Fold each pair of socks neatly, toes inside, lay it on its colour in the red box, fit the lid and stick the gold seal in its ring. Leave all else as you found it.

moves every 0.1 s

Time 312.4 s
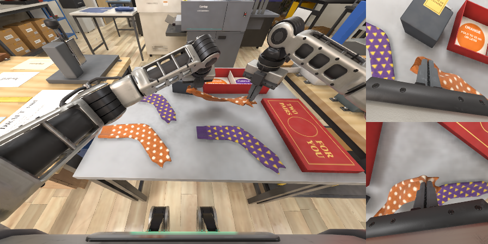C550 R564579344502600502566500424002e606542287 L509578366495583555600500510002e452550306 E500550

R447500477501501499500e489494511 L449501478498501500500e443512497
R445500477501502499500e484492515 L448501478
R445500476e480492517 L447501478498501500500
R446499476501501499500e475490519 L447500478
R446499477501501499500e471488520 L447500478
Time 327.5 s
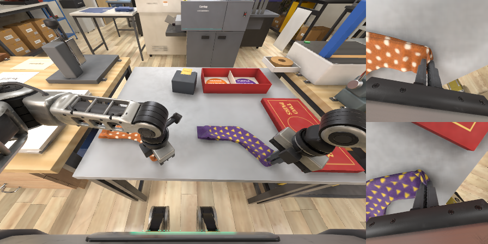C550 R576603292494599511556512418003e629531238 L479603298493599510560512421005e412546300 E500550

R496490506498500499500 L495490505498500499500
R492480510495500497500 L491480509495500497500
R488477513493500495500 L488477513493500495500
R486480516492500494500e491502545 L485480515493500494500
R485484518491500494500 L483484517492500493500
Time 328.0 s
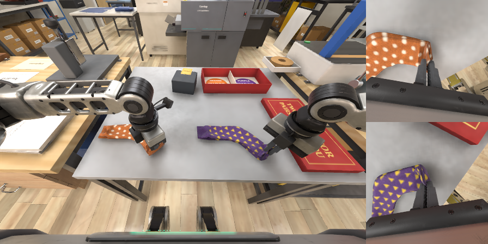C550 R571595298500600501556501417003e627533252 L474594303499600501560501420005e403541295 E500550

R485487517491500494500 L484487517491500493500
R490493510494500496500 L490492511494500495500
R497498504498500498500
hold
hold
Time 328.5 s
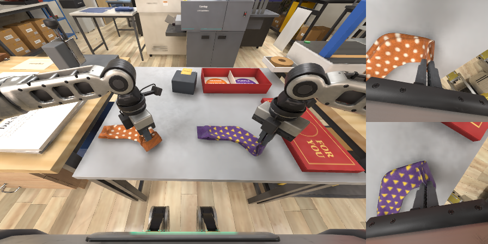C550 R567591303506600492556490418003e622533265 L470591308507599492560490421005e397540291 E500550

hold
hold
L500501499
hold
hold
hold
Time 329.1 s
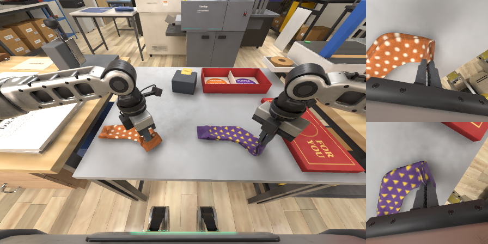C550 R567591303506600492556490418003e622533265 L470591308506599492560490421005e397540291 E500550

R492497510494500496500 L490497510495499497500
R483495521489501493500 L480495521490499493500
R477496526487501491500 L476497525488500491500
R478499525487500491500 L477500524488500490500
R479504524487500492500e457496542 L477504523488500491500
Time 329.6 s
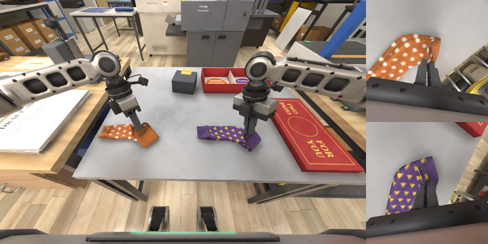C550 R557590314519594471552466422003e608535286 L459590319520594473558466425005e393541288 E500550

R479509523488500492500e457490536 L478509523488500491500
R482517520490499493500e459492529 L481517520490500492500
R486522516492499494514e464497521 L485522516493500494508
R491513512496500497509e474498514 L490514511496500497500
R495502508500500499519 L494503506499500499516
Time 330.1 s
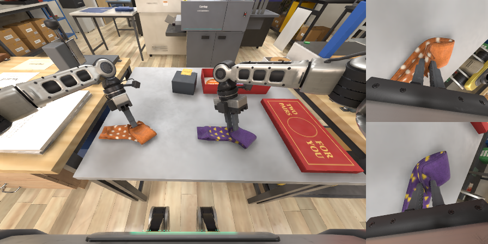C550 R550598323528586458548449429017e587532300 L451598328530586460553449432025e396546289 E500550

R497497506501500500500 L496497505
R496495505 L495494506
R496483505e495485502 L495483506e500498501
R495472505500499501500e494473502 L495473504500499501500e498488502
R490475503502494503500e495477501 L490475501501493503500
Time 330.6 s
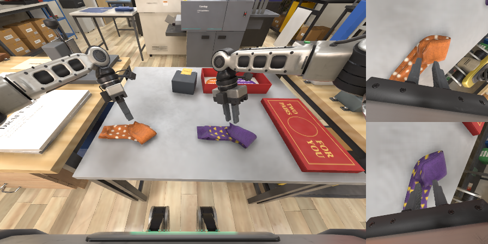C550 R547589326528587459550451429025e584525302 L448589330530587461555451432025e395542290 E500550

R486485501503488505506 L485484499502487505506
R482495499503483506500 L481495497503482507500
R479501498504480508503 L478501496504480509509
R478504497505479509500 L477504495504479509500
R478504496505479509504 L477504495504478508504
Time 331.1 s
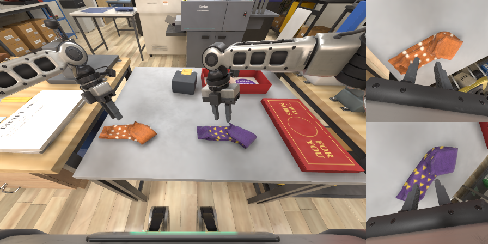C550 R536588325527593476578464448038e583522302 L437588328528593478582465454039e385538280 E500550

R477504496504479508500 L476504495504478508500
R477504497504479508503 L476504495504478509503
R477504497505479508500e497499501 L476504494503478509500
R477504497505479509504e497499501 L476503494503479508504
R477503496504479509500e497500501 L476503495504479508500
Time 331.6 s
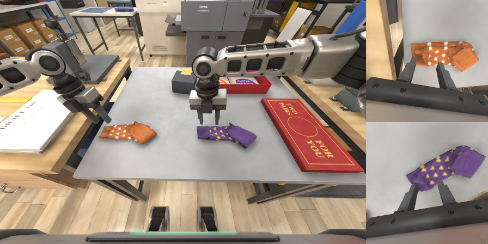C550 R524590324518598494597482482045e581523303 L423590325518598495598481491045e377536267 E500550

R479503496504480508500 L477504495504480508500
R487502498503488505500 L486502496502488505500
L495500498500496502500
R499500500
R500500500500500500500
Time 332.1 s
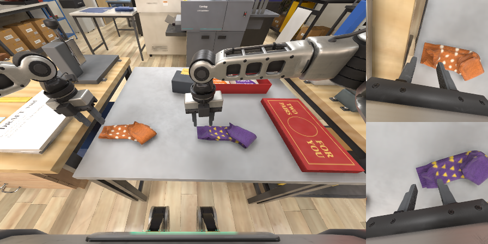C550 R519590323512599499599488496045e580523303 L418590324512599500599488506045e375535262 E500550

R500502500 L501503500
R501513500 L505514500501500500500
R502524499500499500500 L508524500
R502525499 L508525500
R501521499 L505520500
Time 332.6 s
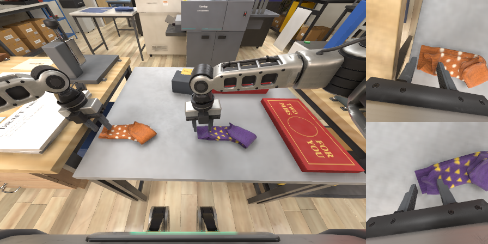C550 R519599322512599500599488497045e580527303 L421600324512599501599488505045e376537263 E500550

R501516500 L502516500
R500513500 L500513500
R500508500 L500508500
R501503499500500500489 L500503500500500500489
R503502499 L502502500
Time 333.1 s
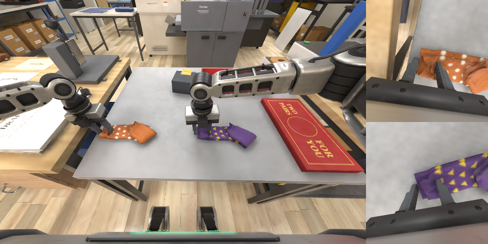C550 R520604322512599500599488497034e580530304 L421604324512599501599488505034e376539264 E500550

R505502500499500500481 L505502500500500500484
R506501500 L506501501
R506501500500500500490 L506501501500500500490
R506501500 L506501500e501498503
R506501500500500500493 L505501500500500500493e501497503
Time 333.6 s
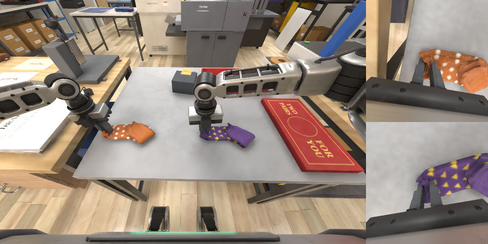C550 R522604322512599500599488497007e582530303 L424604324512599501599488506007e377539265 E500550

R506501500500500500494 L506501500500500500493
R505502500 L506502500
hold
R503499500 L502500500
R509490500500500502500 L508490501499500502500
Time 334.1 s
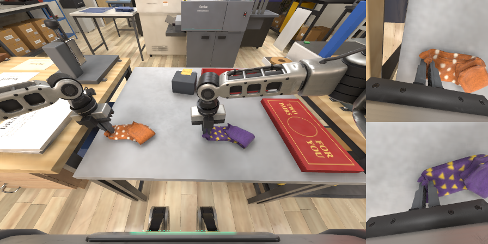C550 R525603322512599500599488497007e584530302 L426604324511599501599489506007e377539266 E500550

R515480500500500506500 L515480501499500506500
R519478500500500509500 L521477502500501509500
R522481499500500510500e535490478 L524480501500500510500
R525484500500500510500e536494475 L525484502499500511500e519496530
R524487500500500510500e534500473 L524487502499500511500e523494531
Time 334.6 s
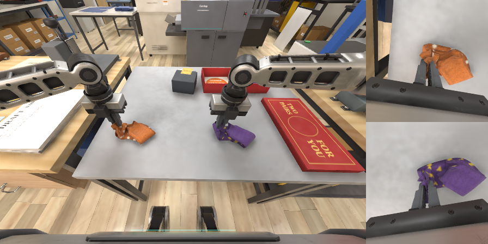C550 R536592322494600500600506497007e602526291 L439592325494600500600506505006e384537279 E500550

R515493500500500507500 L515493501
L505499500500500502500
hold
hold
hold
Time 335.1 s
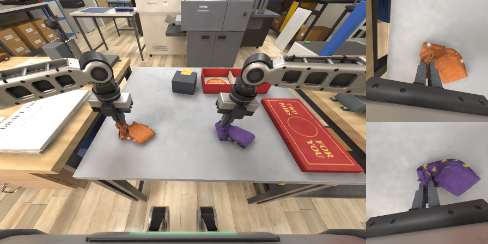C550 R539592322490599500599510497007e607527287 L441592325490599500599510505006e388536283 E500550

hold
R511498499500500505500 L511498500499500505500
R523495499500500510500 L523495501498500510500
R529495499500500512500 L530494502499500512500
R527496499500500512500 L528495502499500511500e536492529
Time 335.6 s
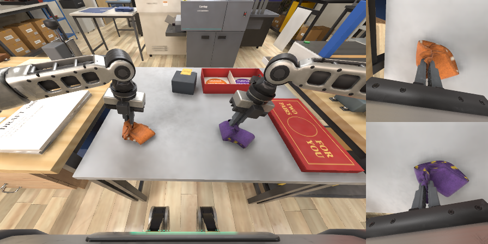C550 R548590321476597500597524497007e615528277 L451590326476597498597524505006e397536292 E500550

R526497500500500512500 L527498501499500512500e537483527
R526500500500500512500 L528499502499500512500e542478526
R527504500500500512500 L528502502499500512500e545480522
R525506499501500511500 L526506502499500511500e546482518
R523512499501500510500 L523513501500500509500e544490514
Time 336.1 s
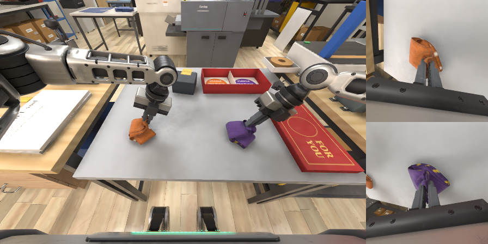C550 R562591321455589501589545498007e624531261 L465591327455589497589545505006e421526305 E500550

R520516500500500508506 L520516501500500508506e535501509
R514511500 L514510501e526502506
R508502500500500502512 L509502500500500501517e513495502
R506496500 L507497500
R507494499 L507494500
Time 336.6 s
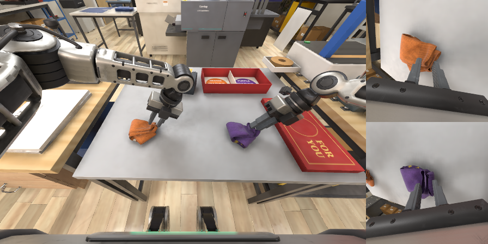C550 R569594321449586501586551498025e626533256 L472594327450587497586550505025e434525308 E500550

R506483500 L506482501e505482499
R504472499500498499509 L504472500499502500509e502474497
R497472494502491497500 L496472495498509498500e488478495
R489478490504483495512 L485479490496517495513e471484492
R480485487506476493500 L475486487494523493500e459488488
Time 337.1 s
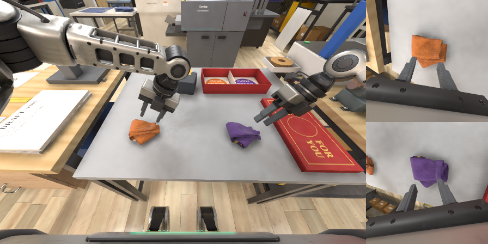C550 R567582318455589497588545516046e626530255 L469582324455589502588545487047e429515306 E500550

R476491485508471492513 L471491484492528492512e452492483
R475494484508469492500 L470493483492529492500
R475493484507470492513 L470493482492529491513
R475493484507470492500e490491521 L470493482492529491500
R475493484508470492513 L469493482492529492513
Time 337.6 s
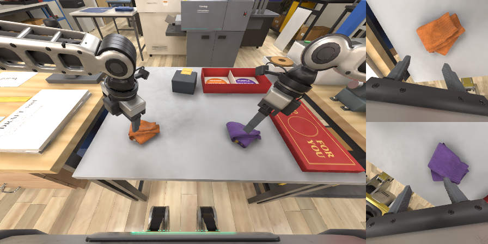C550 R553577309474596490568526568084e622526266 L452577314473596508572526435084e401513293 E500550

R476493485508470492500 L470493481493530492500e455504460
R476493486508470492513 L470492481493530492513
R476492486507470492500 L470493480492529492500
R475492486507470492512 L470493480492529492512
R475492486508470492500 L470493481492530492500
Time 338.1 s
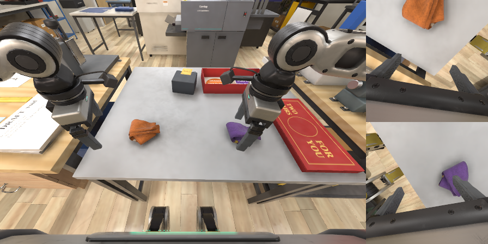C550 R539574301494600495521506598110e613522280 L436574304493600505528506404110e378518268 E500550

R477493487507473493500 L472493481493528493500
R486496493504484496500 L482496488496517495500
R495499498501494499500
hold
L500500501500500501500
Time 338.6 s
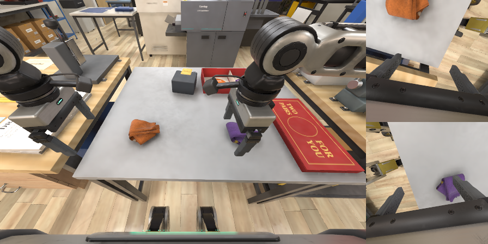C550 R534572299500600500500500600110e605519287 L429572300500600500507500400110e373523255 E500550

L499500500 B499500501
B496500506
B490500517
R500500499 B484500530
B478499542
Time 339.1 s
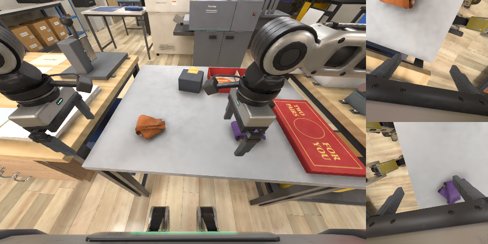C550 R534572299500600500500500600110e607519286 L429572300499600500507500400110e373523259 E500550

B472499552
R500500500 L500499499 B467498560
B464498567
L500500499 B461497572
R499500500 B460497575
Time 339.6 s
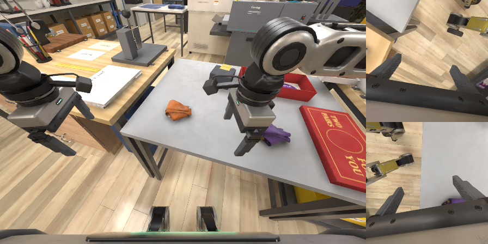C550 R534572299500600500501500600110e607519286 L429572300499600500507500400110e374523261 E500550

L500500499 B460497575
B460497574
B462498571
B465498565
B470498557
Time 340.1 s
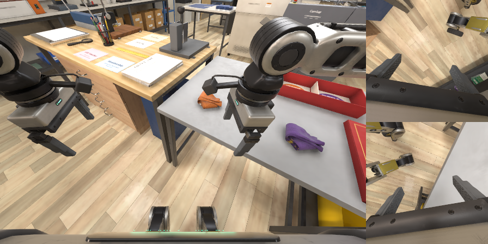C550 R534572299500600500501500600110e607519287 L429572300500600500507500400110e374523260 E500550

R501500500 B475499548
B480499538
R501500501 L500500501 B486500526
L501500501 B493500514
L501500502 B495500500
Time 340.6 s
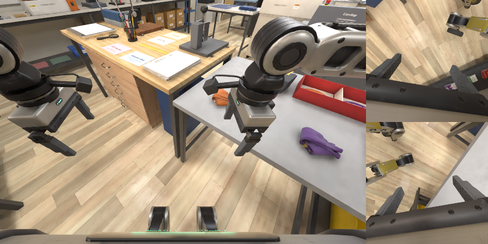C550 R534572299500600500501500600110e606519287 L429572300499600500507500400110e373523256 E500550

B488500486
R501500499 B476501472
R501499497 L501499498 B464501460
B453502448
L501500500 B445503439
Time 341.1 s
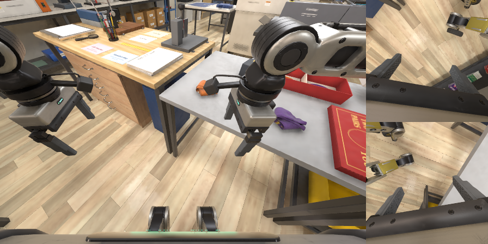C550 R535572299500600500501500600110e604519292 L429572300499600500507500400110e372523256 E500550

B440504433
R500500499 B437504430
R500500500500501500500 B437504430
B440504433
B446503439
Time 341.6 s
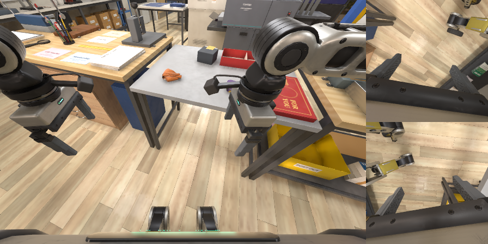C550 R535572299500600500501500600110e604519292 L430572300499600500507500400110e372523256 E500550

B454502447
B464502458
B475501471
B488500486
R499501501500499500500 L499501500 B500500496
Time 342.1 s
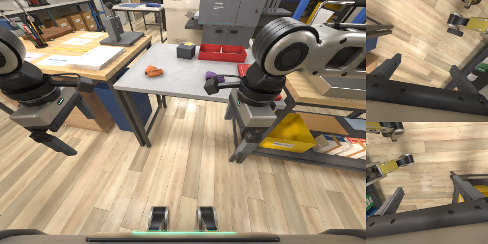C550 R535572299500600500501500600110e606519287 L430572300499600500507500400110e373523256 E500550

B511500498
L499500501 B521500495
B530500491
B538499488
R500500501 B546499486
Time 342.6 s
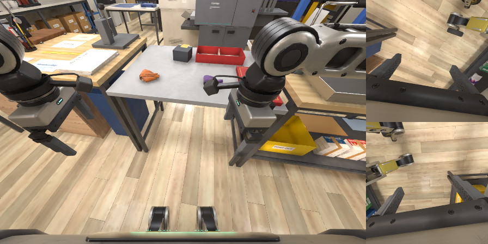C550 R534572299500600500501500600110e605519285 L429572300499600500507500400110e373523253 E500550

B553499485
B558499483
B563499481
B566499480
B567499480
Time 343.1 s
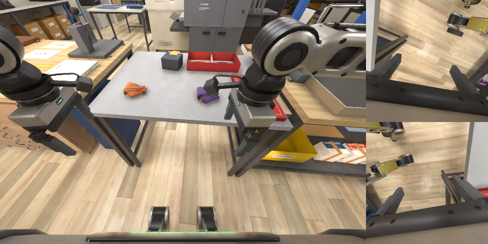C550 R534572299500600500501500600110e605519284 L429572300499600500507500400110e373523251 E500550

B566499481
B565499481
B562499482
B557499483
B551499485
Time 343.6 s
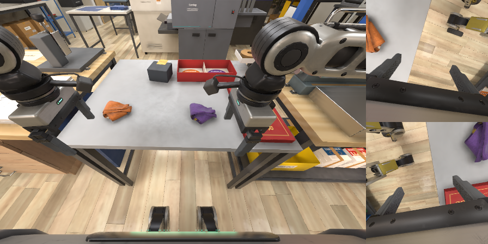C550 R534572299500600500501500600110e605519284 L429572300499600500507500400110e373523252 E500550

L500500499 B544499487
B536500490
B527500492
B518500495
B508500497
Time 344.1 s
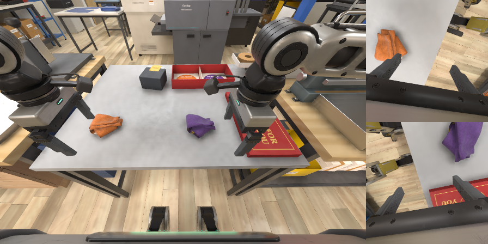C550 R534572299500600500501500600110e606519286 L429572300499600500507500400110e373523255 E500550

B508500499
B518500500
B534500500
B547500500
B555500500
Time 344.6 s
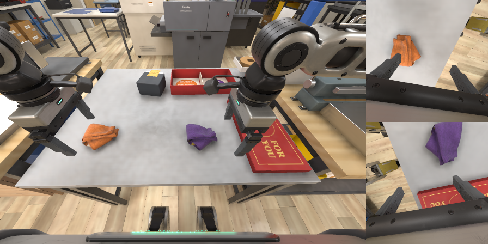C550 R534572299500600500501500600110e606519284 L429572300499600500507500400110e373523253 E500550

B556500500
B552500500
B543500500
B530500500
B514500500
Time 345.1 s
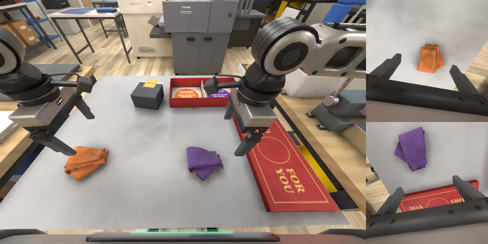C550 R534572299500600500501500600110e606519285 L429572300499600500507500400110e373523254 E500550

hold
hold
hold
hold
hold
hold
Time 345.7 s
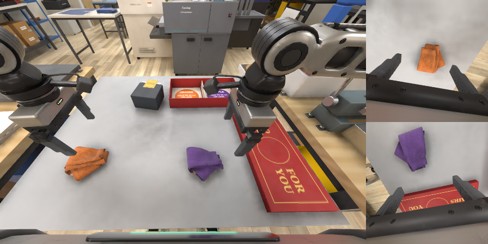C550 R534572299500600500501500600110e606519287 L429572300499600500507500400110e373523256 E500550

R482512491 L493512492499500500500
R463524482500499500500 L486524485498499500500
R456528478 L483529482498499499500
R460526480500499500500 L485526483498499499500
R476516487 L491515489
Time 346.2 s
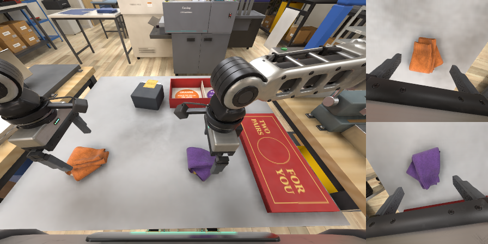C550 R518583290500600500499500600110e589523299 L423583293500600497509497400110e370528245 E500550

R492505496
R500500500 L501500500
hold
hold
hold
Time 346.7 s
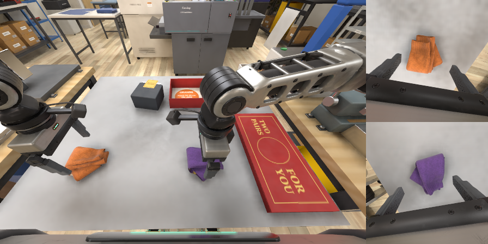C550 R515585289500600500499500600110e587524300 L422584292500600497509497400110e370529244 E500550

R505515500 L500516500
R509531500 L499531500500499501500
R507535500e506517498 L499535500501499501500e500503502
R503532501 L500532500503500500500
R501527500 L500526499
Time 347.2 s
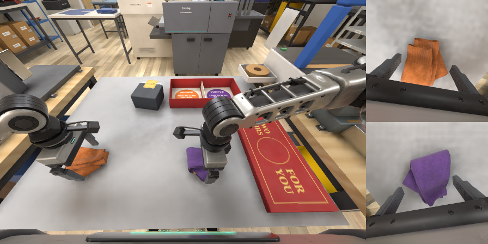C550 R518600289500600500499500600110e589532300 L422600292500600499509499400110e370530245 E500550

R500520500 L500520499
R500511500 L500511500
hold
hold
R500500500500500500460 L500500500500500500460
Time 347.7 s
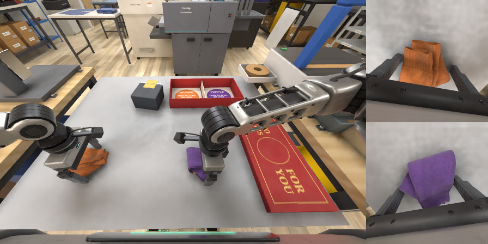C550 R518604289500600500499500600110e588535300 L422604292500600499510499400108e370531246 E500550

R500500500500500500460 L500500500500500500460
R500500500500500500466 L500500500500500500472
hold
R500500500500500500490 L500500500500500500490
R500500500500500500490 L500500500500500500490
